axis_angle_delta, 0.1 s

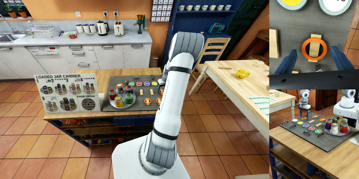R 493 -287 44, 0 0 -100, -6 -100 0, 72. Camera 0 127 686, 65 -20 -73, -29 -96 0

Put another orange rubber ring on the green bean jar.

position: 0.0 0.0 -1.1; rotation: -0.41 -0.91 -0.09 0.1
